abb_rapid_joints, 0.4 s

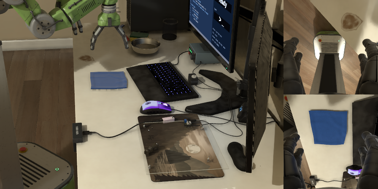R joints 25 -34 53 98 107 163 127, 337 -317 903, 0 0 -100, 70 -72 0, 126, tips 18 -72 147, 18 73 147, -18 73 147, -18 -73 147. L joints -34 -15 48 82 114 154 -121, 389 -10 893, 0 0 -100, 0 -100 0, 126, tips 18 74 147, 18 -74 147, -18 -74 147, -18 74 147. Torso joints 745. Camera -916 -1382 1605, 71 50 -50, 59 -81 2
T_ROB_R: MoveAbsJ [24.9,-34.1,53.5,98.4,106.6,163.1,127.5], vmax, fine, tool0;
T_ROB_R: g_MoveTo 126.1;
T_ROB_R: Set_thumb [18.4,-72.4,146.8];
T_ROB_R: Set_index [18.4,72.8,146.8];
T_ROB_R: Set_middle [-18.4,72.8,146.8];
T_ROB_R: Set_ring [-18.4,-72.8,146.8];
T_ROB_L: MoveAbsJ [-34.0,-14.8,48.2,81.7,114.5,154.3,-121.5], vmax, fine, tool0;
T_ROB_L: g_MoveTo 126.1;
T_ROB_L: Set_thumb [18.4,74.0,146.6];
T_ROB_L: Set_index [18.4,-74.1,146.5];
T_ROB_L: Set_middle [-18.4,-74.1,146.5];
T_ROB_L: Set_ring [-18.4,74.1,146.5];
Set_torso [744.7];

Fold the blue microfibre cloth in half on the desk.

T_ROB_R: MoveAbsJ [24.5,-32.5,39.2,107.1,117.4,151.1,138.9], vmax, fine, tool0;
T_ROB_R: g_MoveTo 97.7;
T_ROB_R: Set_thumb [18.4,-57.3,146.4];
T_ROB_R: Set_index [18.4,53.9,146.6];
T_ROB_R: Set_middle [-18.4,53.9,146.6];
T_ROB_R: Set_ring [-18.4,-53.8,146.6];
T_ROB_L: MoveAbsJ [-34.0,-14.9,48.7,81.5,114.2,154.7,-121.8], vmax, fine, tool0;
Set_torso [743.2];
